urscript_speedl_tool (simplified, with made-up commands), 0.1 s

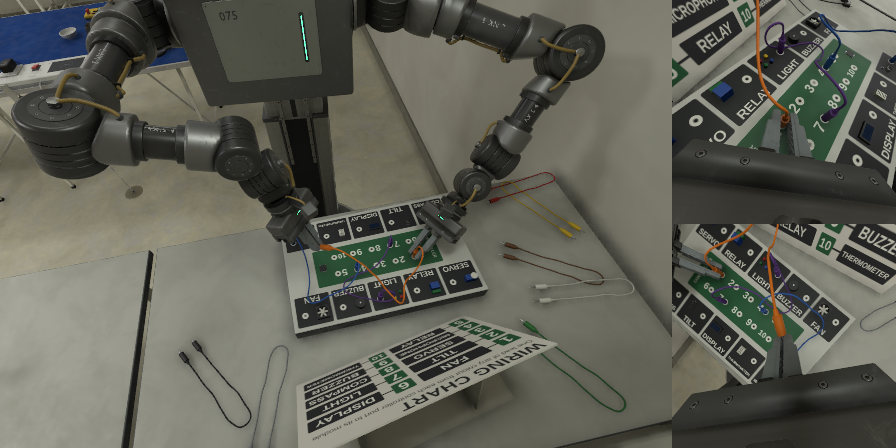R -88 651 400, 38 91 -18, -44 0 -90, 2. L 153 769 439, -60 63 -49, -63 0 77, 11. Base. Camera 831, -5 82 57, 100 6 0

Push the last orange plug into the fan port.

right: speedl(in_tool([0.000, 0.000, 0.000, 0.00, 0.00, 0.00]), a=5)
right: rq_move(255)
left: speedl(in_tool([0.000, 0.000, 0.000, 0.00, 0.00, 0.00]), a=5)
left: rq_move(207)
set_base([0.000, 0.000, 0.00])
